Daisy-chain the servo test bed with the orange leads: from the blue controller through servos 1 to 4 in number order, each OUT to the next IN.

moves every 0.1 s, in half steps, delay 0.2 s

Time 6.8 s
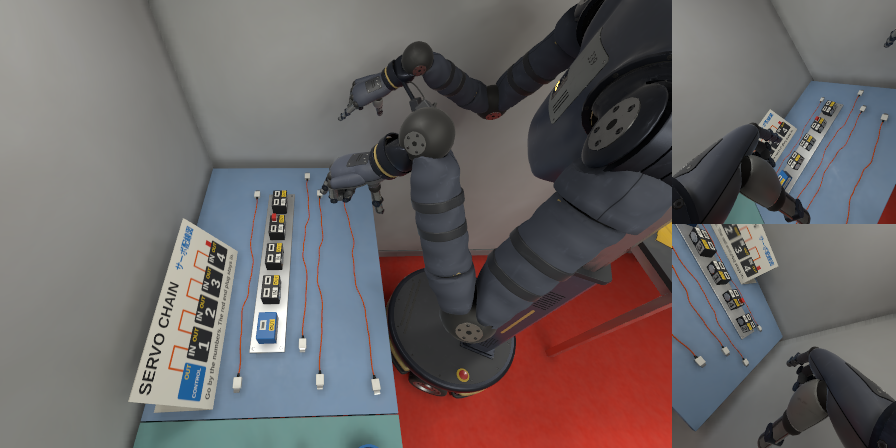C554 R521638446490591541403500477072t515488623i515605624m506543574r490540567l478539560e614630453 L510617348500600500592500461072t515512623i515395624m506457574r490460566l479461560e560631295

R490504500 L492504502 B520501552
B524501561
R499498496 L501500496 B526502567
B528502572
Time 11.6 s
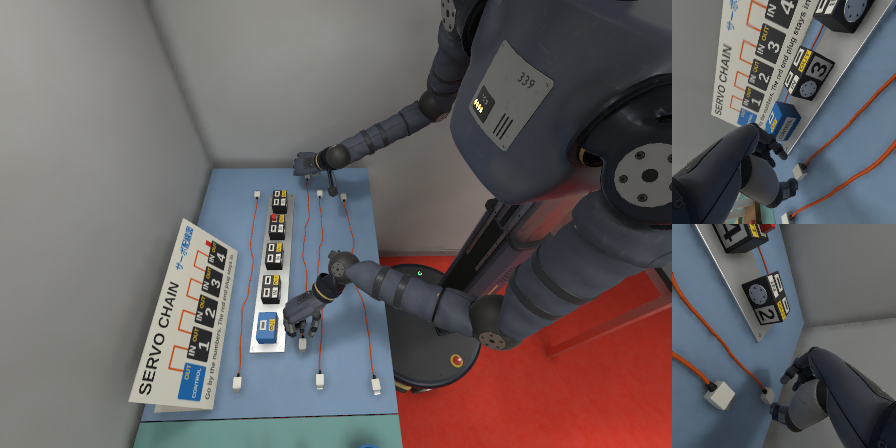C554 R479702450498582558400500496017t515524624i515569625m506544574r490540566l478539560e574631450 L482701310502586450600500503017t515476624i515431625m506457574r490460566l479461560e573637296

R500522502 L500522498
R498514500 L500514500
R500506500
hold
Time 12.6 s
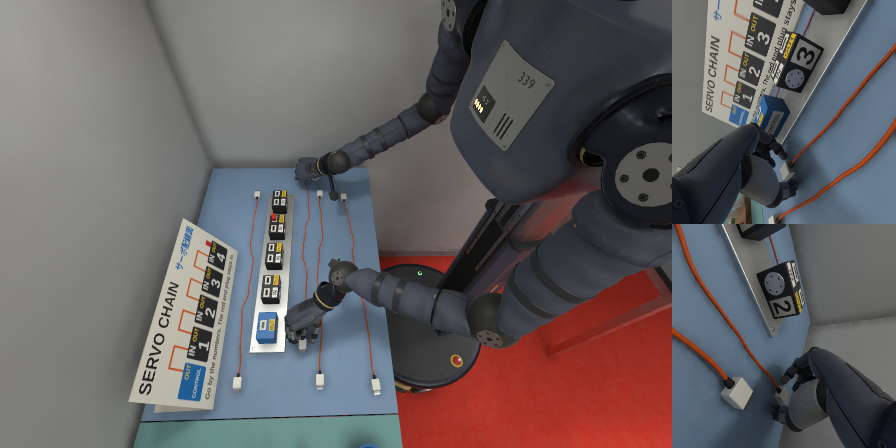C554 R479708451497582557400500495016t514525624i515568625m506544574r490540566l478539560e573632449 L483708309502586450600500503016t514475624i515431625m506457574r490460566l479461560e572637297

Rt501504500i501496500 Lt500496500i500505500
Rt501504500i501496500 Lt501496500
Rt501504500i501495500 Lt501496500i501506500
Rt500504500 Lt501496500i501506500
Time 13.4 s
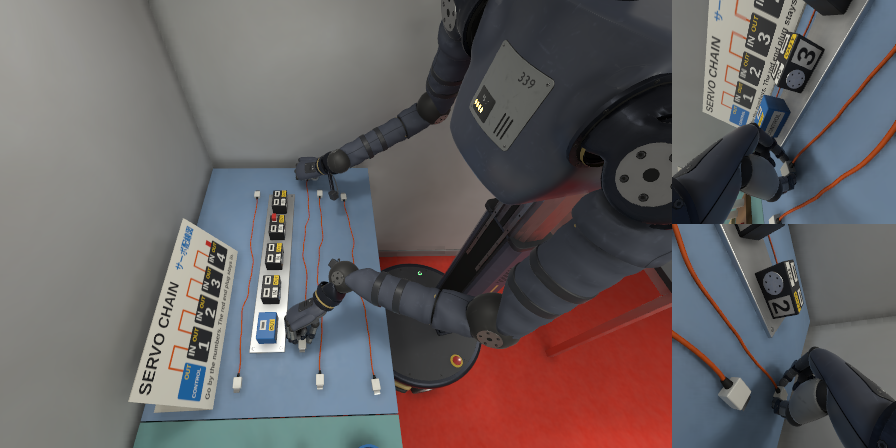C554 R479708452497582557400500495010t515530624i515564625m506544574r490540566l478539560e573632449 L482708309501586450600500503009t515470624i515436626m506457574r490460566l479461560e572637296

Ri500501500 Li500495500
R500500500t501500500i501500500
Rt501508499i501495499m500500499r500500499l501500499 Lt501499500
Rt501510499i501494499m500500497r500500497l501500497 Lt501490499i500506499m500500499r500500499l500500499
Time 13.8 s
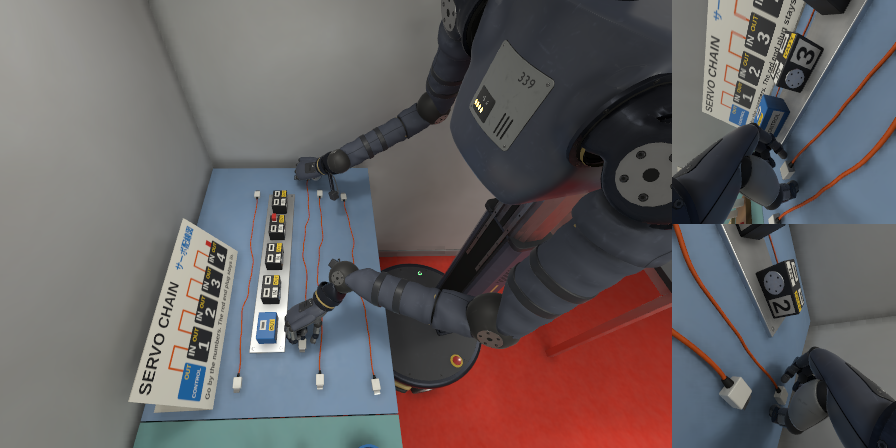C554 R479708452497582557400500495022t515521624i515571625m506544574r490540566l478539560e573632449 L483708309502586450600500503021t514479624i515428625m506457574r490460566l479461560e572637296

R500500500 L500500500t501484497i501513498m500500497r500500497l500500497
R500492500m500500497r500500497 L500492500t502482496i502515497l501500497
R500482500i500498500m500500497r500500497l500500498 L500482500i502512497m500500497r500500497l501499497
R500474498t500494501i499504501m500500502r500500502l500500502 L499474502t500509502i499493502m500500502r500500502l500500502
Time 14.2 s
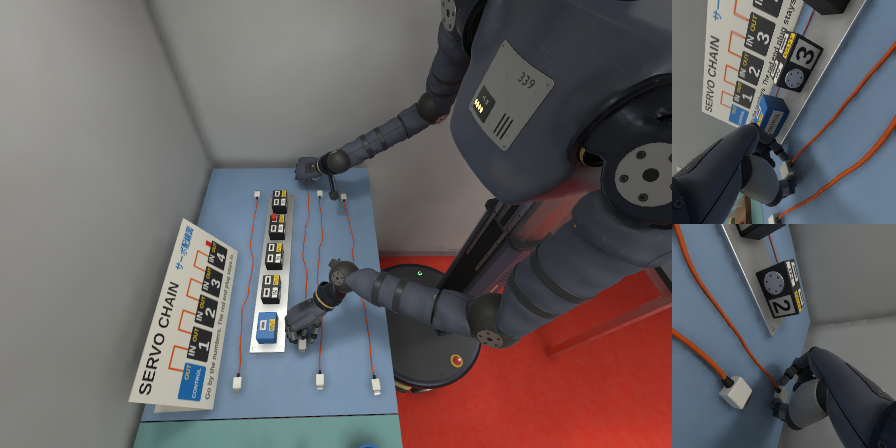C554 R479707452497582557400500495010t515530623i516566624m506544571r490540563l479539557e574632449 L483707309502586450600500503006t515467622i516437624m506457571r490460564l479461557e573637296

R501470494500498500500m500499503r500500502l500500502 L499470506t499512503i498492502r500500502l500500502
R503470487l500499502 L501470512t500513502i498491502e501498494
R504472483m500500502r500500502l500500502 L499472515500502500500t500505501i499497501m500500502r500500502l500500501
R503480485502500500500 L497478513t500499500i500501500r500500501l500500501
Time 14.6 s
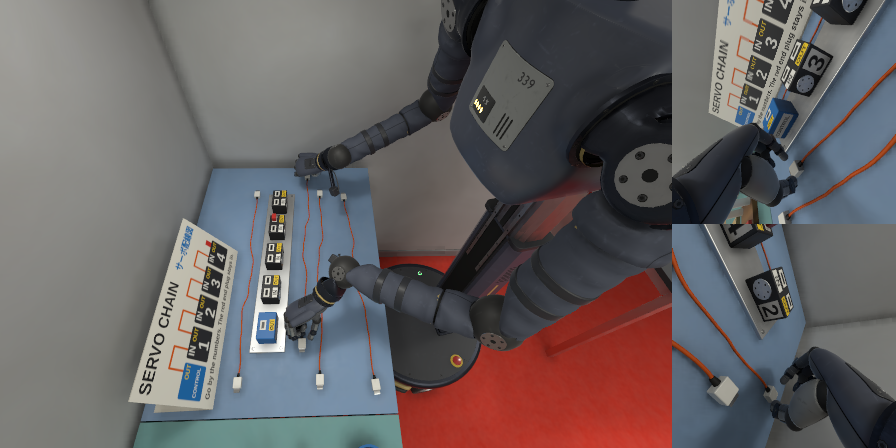C554 R479702451497582557400500494015t515526624i515569625m506543573r490540564l479539558e575631451 L483702310502586450600500504016t515475624i515431626m506457573r490460565l479461558e573637296

R502488489 L500488510
R501494494 L499494506
hold
hold
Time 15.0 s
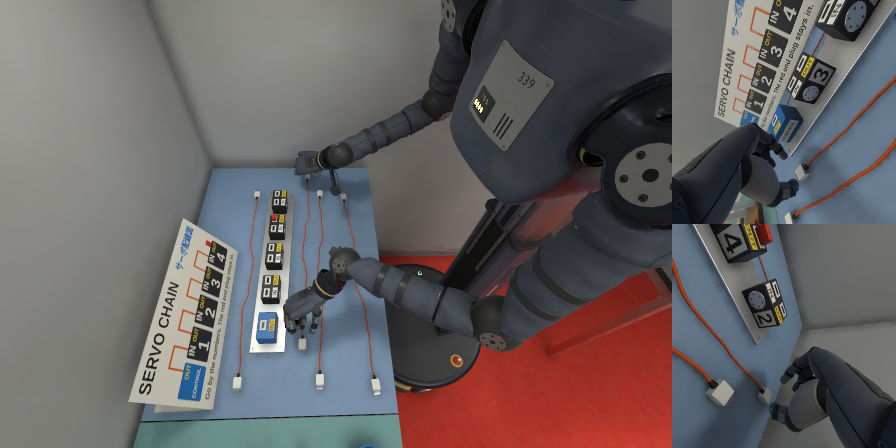C554 R480698448497582558400500494017t515524624i515570625m506543574r490540566l478539560e576631451 L483698312501586450600500503018t515476625i515430626m506457574r490460566l479461559e573637295

hold
R498508509 L499508494
R495518515 L499518488501500498500
R492524520498502500500 L498524484
R492526520 L496526484
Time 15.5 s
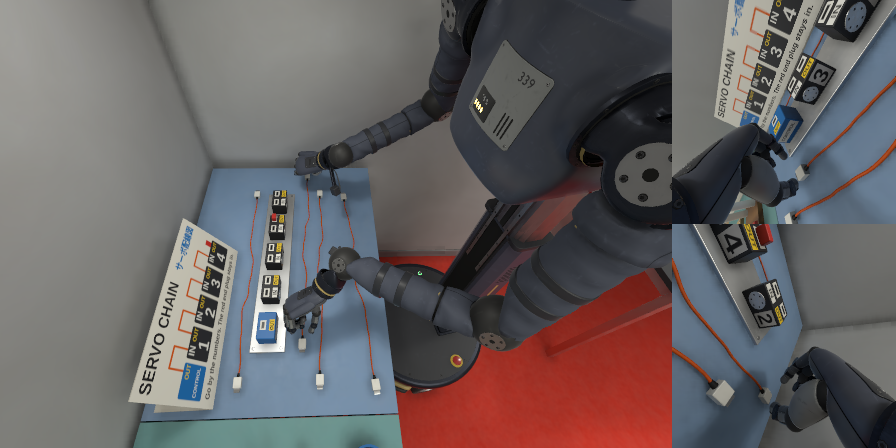C554 R480699449497582558400500494017t515524624i515570625m506543574r490540566l478539560e575631451 L482699311501587450600500503018t515476625i515430626m506457574r490460566l479461559e573637295

R495530515 L497530488
R498530509 L501530494
R500522502 L501522498
R500514500 L500514500
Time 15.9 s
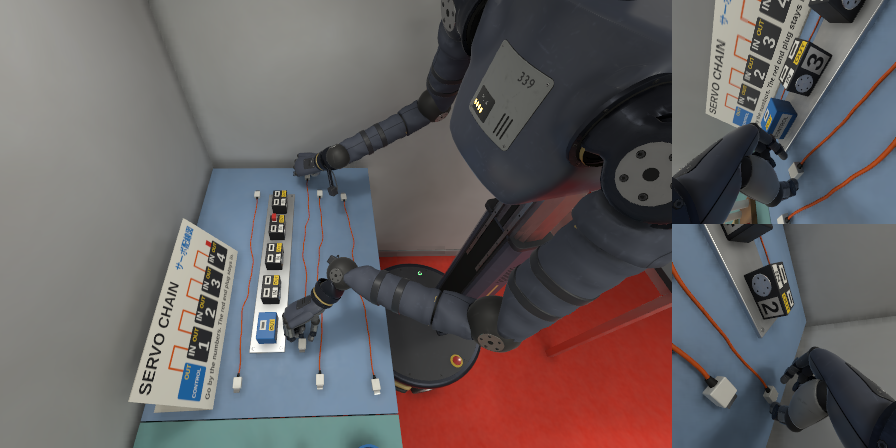C554 R478705453498582557400500495017t515524624i515570625m506543574r490540566l478539560e574631450 L482705309502587450600499503018t515476625i515430626m506457574r490460566l479461559e572637295

R500508500
hold
hold
Rt501505500i500496500 Lt500494500i500506500
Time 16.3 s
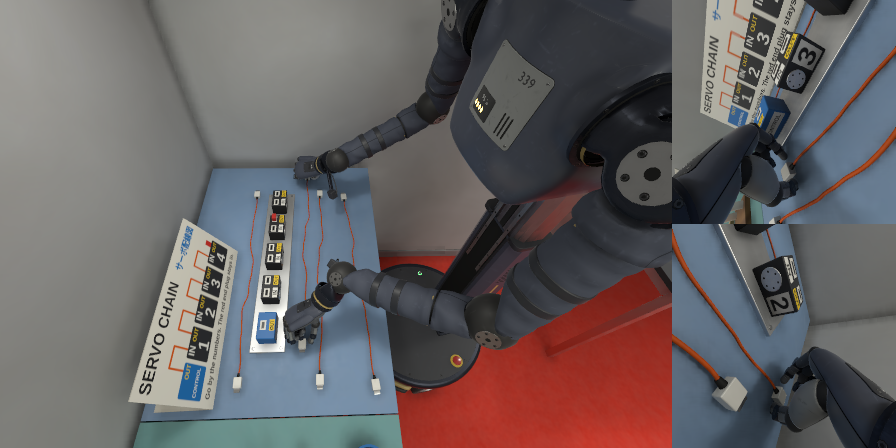C554 R478708453497582557400500495017t515524624i515570625m506543574r490540566l478539560e573632449 L482708308502587450600499503017t515476625i515430626m506457574r490460566l479461559e571637296

R500502502
Re497498505 Lt501494500i501507500
Rt500504500i500495500 Lt500494500i501508500
Rt500504500 Lt500495500i501508500
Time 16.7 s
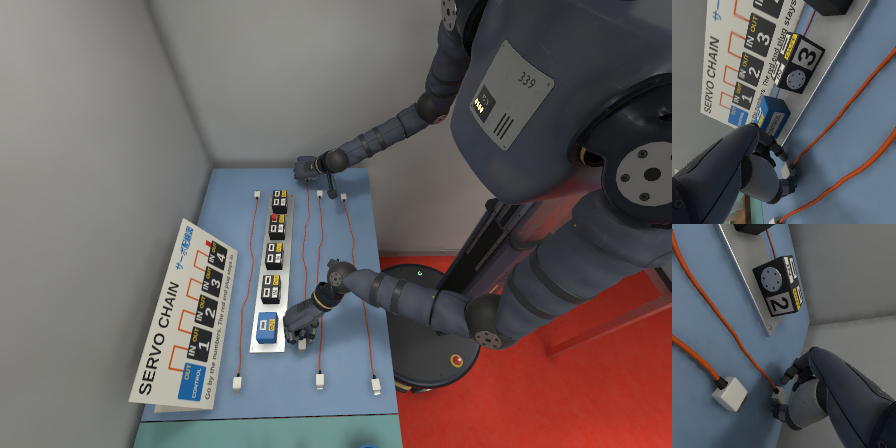C554 R478708453497582557400500495013t514528624i515567625m506543574r490540566l478539560e572632449 L482708308502587450600499503010t515471625i515434626m506457574r490460566l479461559e571636296

Ri501495500 Lt500495499i501508499
Rt501504500i501494500 Li501507498
Rt501504500i501494500 Lt501490497i502512496m500500498r500500498l500500499
Ri501493500 Lt502484495i503517494m500500497r500500497l501500497
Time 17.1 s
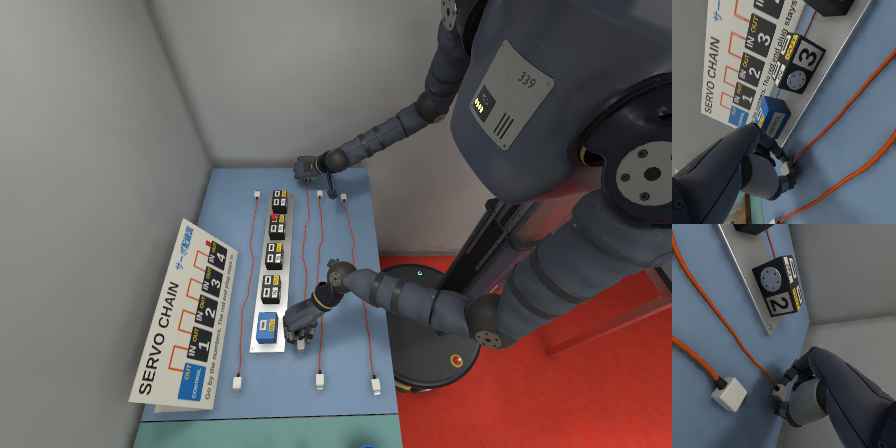C554 R478708453497582557400500495008t515531624i515564626m506543574r490540566l478539560e572632449 L482708309502587450600500503006t515468625i515438627m506457574r490460566l479461559e571636296

Rt501503499i501494498 Lt502483494i503518493
Rt501509497i502489496m500500498r500501498l500500498 Lt502482494m500500497r500500497
Rt501515495i503484494m500500497r500500497l501500497 Li503518494m500500497r500500497l501499498
Lt502484495m500500497l501499498
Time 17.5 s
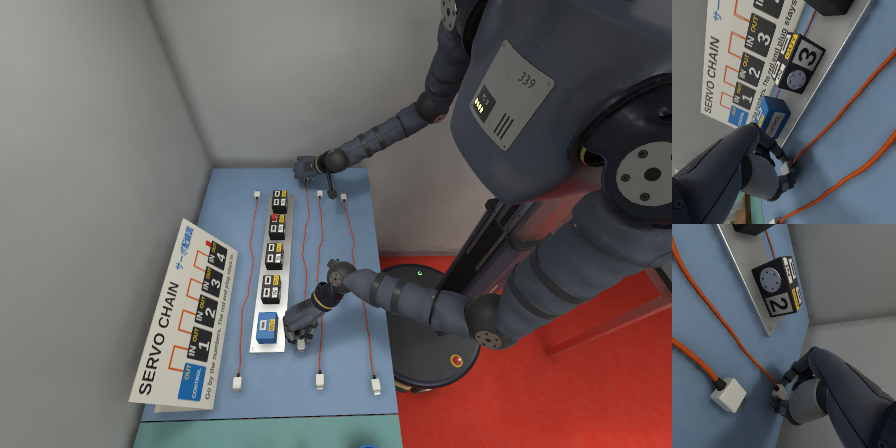C554 R478708453497582557400500495006t515532624i515562626m506543574r490540566l478539559e572632449 L482708308502587450600500503005t515467624i515439626m507457571r490460563l479461557e571636296

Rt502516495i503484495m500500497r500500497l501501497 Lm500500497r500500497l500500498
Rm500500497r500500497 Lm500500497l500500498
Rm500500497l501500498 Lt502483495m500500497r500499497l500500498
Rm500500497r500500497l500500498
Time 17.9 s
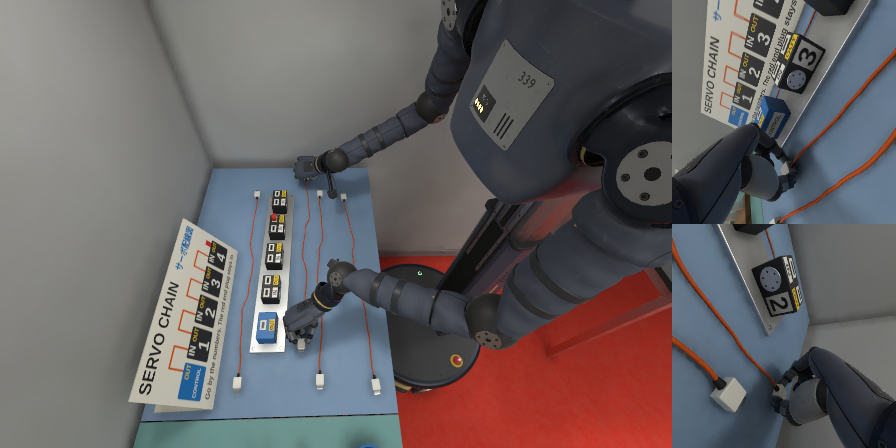C554 R478708453497582557400499495005t515533624i516561626m507543570r490540562l479540556e572632449 L482708308502587450600500503005t515467624i515439626m507456568r490460560l479460554e571636296

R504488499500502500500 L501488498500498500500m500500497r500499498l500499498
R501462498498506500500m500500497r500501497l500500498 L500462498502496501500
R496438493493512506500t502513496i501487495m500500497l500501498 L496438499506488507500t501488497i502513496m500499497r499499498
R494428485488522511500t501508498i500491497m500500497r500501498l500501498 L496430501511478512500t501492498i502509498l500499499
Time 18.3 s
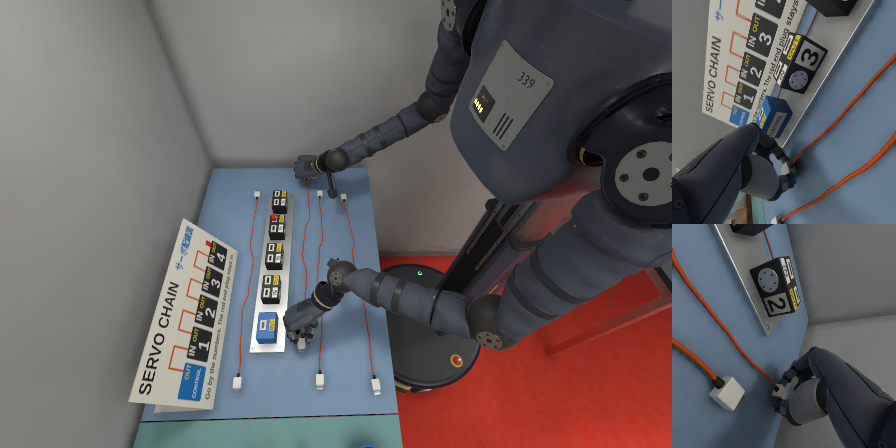C554 R478704453498582557400499497005t515533624i517561626m507544567r490540559l479540554e574631450 L482704308502587451600500504005t515467625i515439626m507456565r491459557l479459552e572637295

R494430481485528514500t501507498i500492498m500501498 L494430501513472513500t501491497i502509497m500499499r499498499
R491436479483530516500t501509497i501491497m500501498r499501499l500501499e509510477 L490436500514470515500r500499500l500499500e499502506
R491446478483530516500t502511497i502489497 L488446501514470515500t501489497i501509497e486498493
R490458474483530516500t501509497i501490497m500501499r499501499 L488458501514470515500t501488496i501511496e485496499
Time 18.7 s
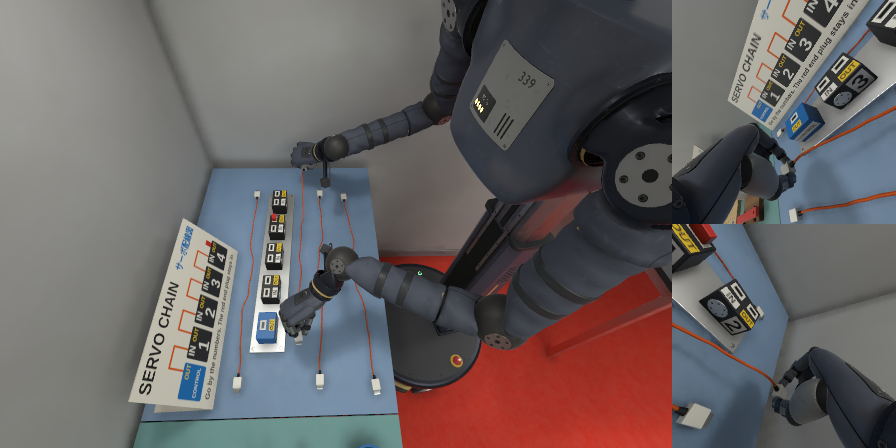C554 R477689449499588547402490517006t515532624i515562626m507544564r490541557l478541552e577632447 L480689309501592460597509524004t515467624i516441626m507455563r490458556l478458551e575637296

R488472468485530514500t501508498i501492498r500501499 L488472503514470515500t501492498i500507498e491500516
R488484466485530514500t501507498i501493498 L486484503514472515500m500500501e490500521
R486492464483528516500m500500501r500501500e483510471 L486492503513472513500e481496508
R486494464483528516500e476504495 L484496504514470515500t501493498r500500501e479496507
